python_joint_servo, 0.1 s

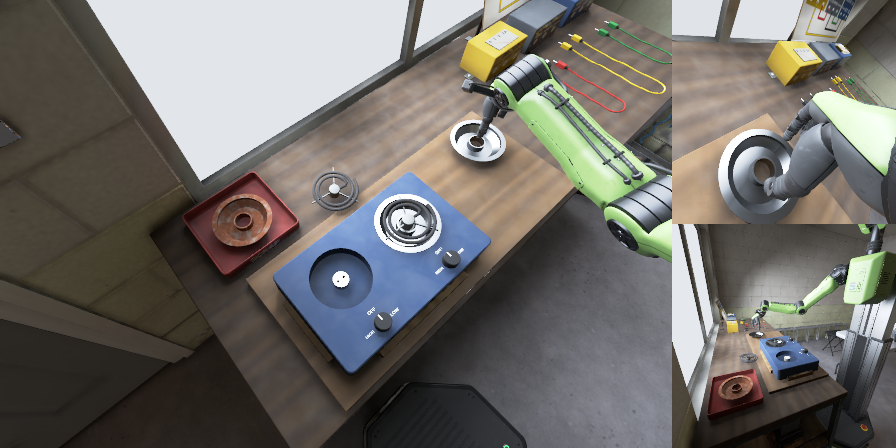R joints 29 34 66 -76 55, 559 -532 101, 0 0 -100, 39 -92 0, 37, tips 15 11 124, 15 82 125, 6 44 74, -10 40 66. Torso joints 792. Base. Camera 354 116 696, 36 -31 -88, -67 -74 -2
arm.servo_j([0.499, 0.597, 1.147, -1.321, 0.962])
arm.gripper.move(0.037)
arm.move_thumb(0.015, 0.011, 0.124)
arm.move_index(0.015, 0.082, 0.125)
arm.move_middle(0.006, 0.044, 0.074)
arm.move_ring(-0.010, 0.040, 0.066)
torso.move(0.792)
base.move(0.000, 0.000, 0.000)

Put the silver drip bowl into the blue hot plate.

arm.servo_j([0.483, 0.593, 1.113, -1.266, 0.958])
arm.move_index(0.016, 0.082, 0.125)
